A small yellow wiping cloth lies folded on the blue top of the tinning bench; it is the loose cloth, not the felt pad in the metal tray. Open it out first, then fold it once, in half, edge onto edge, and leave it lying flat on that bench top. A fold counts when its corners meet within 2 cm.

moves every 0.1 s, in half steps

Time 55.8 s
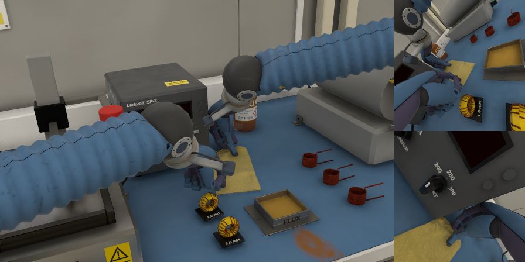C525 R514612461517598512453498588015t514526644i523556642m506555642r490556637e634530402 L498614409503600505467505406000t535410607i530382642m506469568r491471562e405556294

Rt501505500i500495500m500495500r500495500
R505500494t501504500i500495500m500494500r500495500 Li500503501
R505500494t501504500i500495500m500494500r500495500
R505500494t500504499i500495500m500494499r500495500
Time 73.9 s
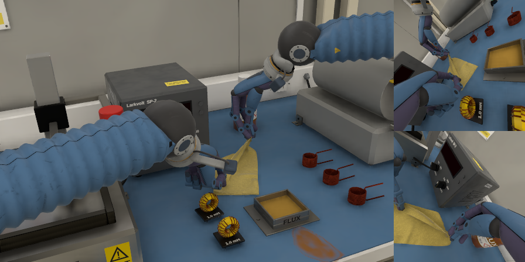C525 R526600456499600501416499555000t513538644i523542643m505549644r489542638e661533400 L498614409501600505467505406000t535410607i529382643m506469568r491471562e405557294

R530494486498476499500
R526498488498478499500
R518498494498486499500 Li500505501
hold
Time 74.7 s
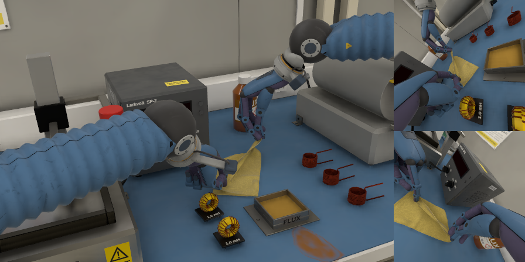C525 R531600454500600500410500543000t512538644i523542643m506549644r489542638e666536399 L498614409501600504466504406000t535410607i530382641m506469568r491471562e405557295

R504498495 L491468508499496502500i498506503
R504498495500496500500 L489468525499492502500i499501501e512484523
R502498494 L492482540499490502500i500496499e519488534
R504500495500498500500e497522503 L504500542500492500500i501495498
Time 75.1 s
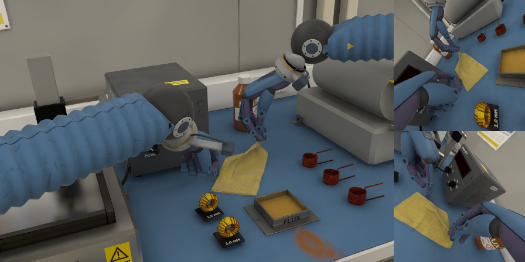C525 R531600453500600500409500541000t512538644i523542643m506549644r489542638e667537399 L496609416500600503472503404000t535410607i529384643m506469568r491471562e407554298

Re500532503 L516508537500496500500
R504500495 L515516520
R501496496e495524503 L509516508
R501496496500498500500e496512502 L502516501
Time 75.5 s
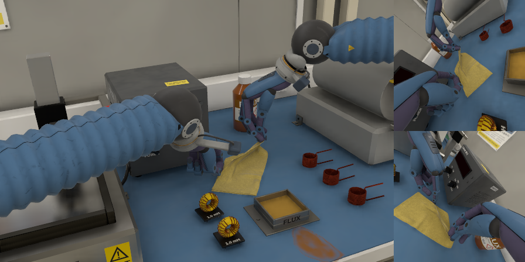C525 R531600452500600500409500541000t512538644i523541642m506549644r489542638e668541400 L499613420500600503473503404000t535410607i529382642m506469568r491471562e410555303

Re494494501 L501512498
L500506497
R500496497 Li500502501
hold
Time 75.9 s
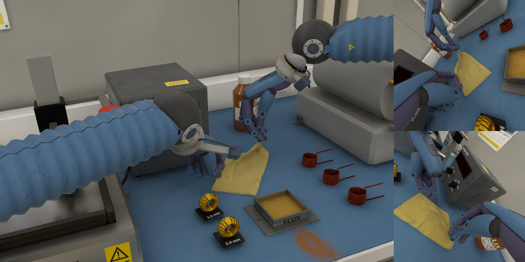C525 R531600452500600500408500540000t512538643i523540642m506549644r489542638e668539399 L499614420501600504473504404000t535410607i530380641m506469568r491471562e410556302

Li500503502
Ri497491495 Li500504502
R501496498 L500504497
Li500505502
hold
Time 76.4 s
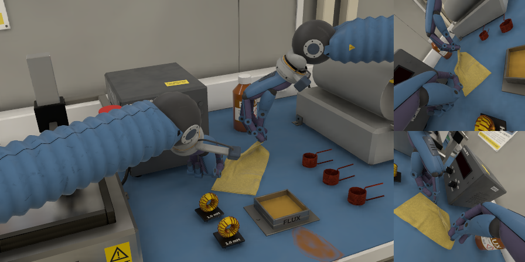C525 R532600452500600500408500540000t512539643i522539641m506550644r489542638e668539399 L499614420501600505473505404000t535410607i530380641m506469568r491471562e410556302

hold
Li499506502
hold
Li499507502
hold
hold
Li499507503
Li499508503
hold
L500504497
Li499508503
Li499508503
hold
Li499509503
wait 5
Li500509503
hold
R498498499
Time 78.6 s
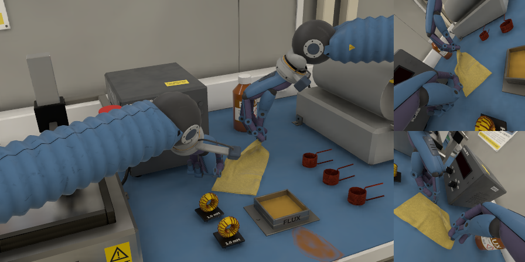C525 R532600452500600500408500540000t512540643i522539641m505550644r489542638e668539399 L499614420501600505473505404000t535410607i530382642m506469568r491471562e410557302

Rm500489495
hold
hold
Rt504519497
hold
Li499508502
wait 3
R511486512507508498500 Li499507503
R522478524512514495500
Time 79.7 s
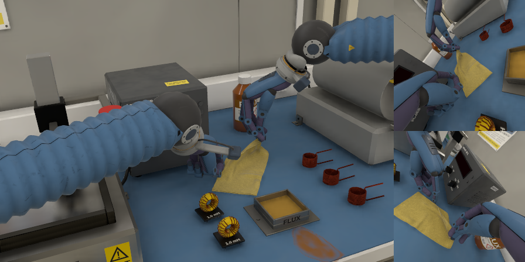C525 R532600454501600502409500542000t512541644i522539641m506550645r489542638e668539399 L499614420501600505473505404000t535410607i530383642m506469568r491471562e410557302

R528478529516512493500
R531484531516510493500 Li499505502
R531492528512508495500
R526494522509504495500
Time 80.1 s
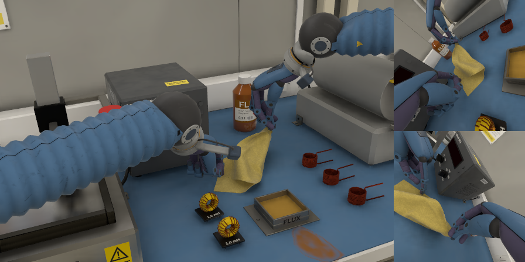C525 R539597461506599512413499549000t512541644i522539641m506550645r489542638e671535398 L499614420501600505473505404000t535410607i529383642m506469568r491471562e409557302

R515496513 Li499505502
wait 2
Li499504501
hold
L500504497
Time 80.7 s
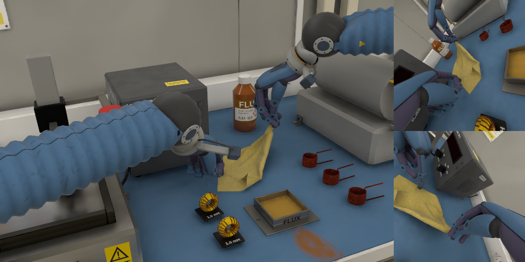C525 R541597463507599514413500550000t512541644i522539641m506550645r489542638e671535398 L499614420501600505473506404000t535410607i529383642m506469568r491471562e409557302

L499490489i500503501
L498474477496502502500
L498474459496504502500
L499484445499508502500i500497499
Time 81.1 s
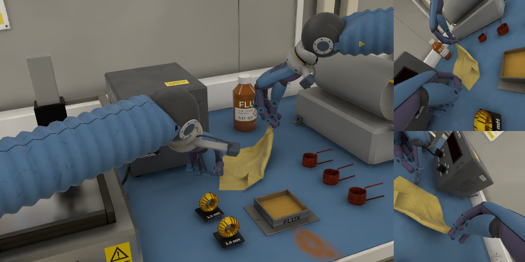C525 R541597463507599514413500550000t512541644i522539641m506550645r489542638e671534398 L498611415501600504471504404000t535410607i529386643m506469568r491471562e408555299

L500502453
L502516470i500497499
L502520486498502499500e498508496
L499516494
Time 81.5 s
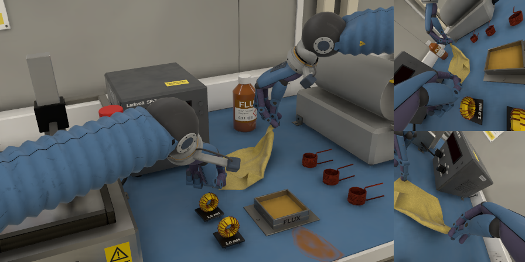C525 R541597463508599514413500550000t512541644i522539641m506550645r489542638e671534398 L498614409501600504468504405000t535410607i529382642m506469568r491471562e405556295

R501496498 L501508498
hold
L501504498
hold
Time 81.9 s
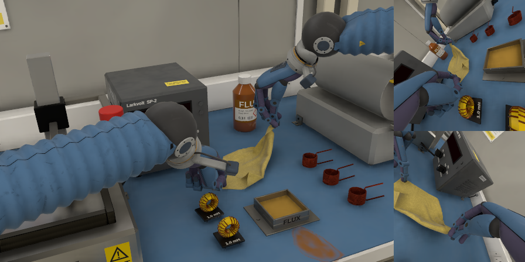C525 R541597463507599514413500550000t512541644i522539641m506550645r489542638e671534398 L498614409502600505468505405000t535410607i529380641m506469568r491471562e405556294

R501496498
R501480496500502500500 Li500503501
R502460494497502500500
R502446491495502503500
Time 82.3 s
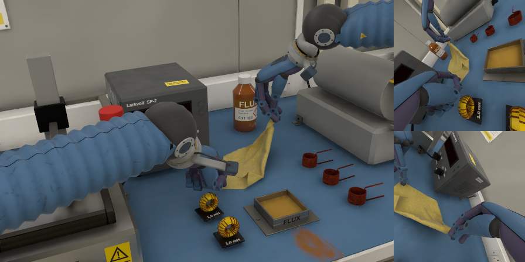C525 R541593462507599513414500550000t512541644i522539641m506550645r489542638e672533397 L498614409502600505468505405000t535410607i529380641m506469568r491471562e405557294

R500444487495504503500 Li500504502
R496444483496504502500
R491444480496502502500e490478499
R490452478496502502500e491480498
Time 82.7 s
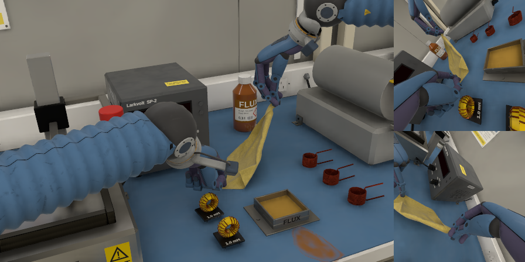C525 R540580458505599509415500552000t512541644i522539641m506550645r489542638e672528397 L498614409502600505468505405000t535410607i530381642m506469568r491471562e405556294

R491460482497502503500e489488501 Li500505502
R493476489e490498502
R498488496e493500502
Li500506502
